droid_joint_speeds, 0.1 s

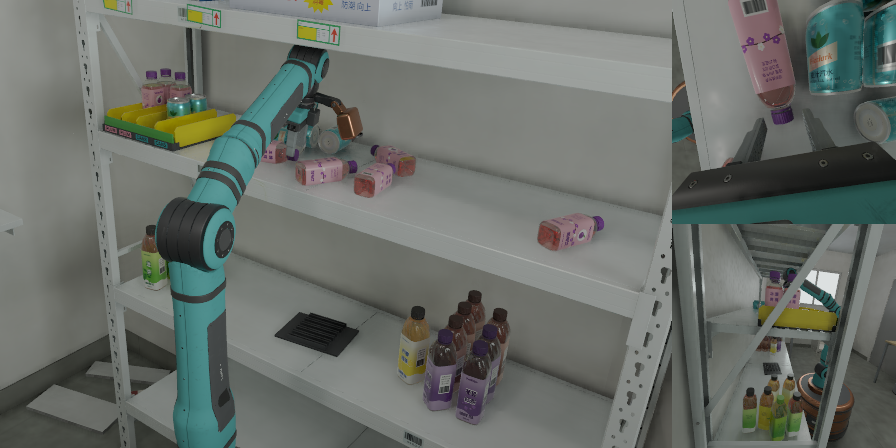R joints -2 -7 76 11 101 93, 568 55 559, 15 19 -97, 99 1 15, 51. Base. Camera -874 -625 1043, 85 33 -40, 38 -92 5

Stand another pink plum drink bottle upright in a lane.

[-0.10, 0.00, 0.09, -0.23, -0.01, 0.02, 0.54, 0.000, 0.000, 0.00]
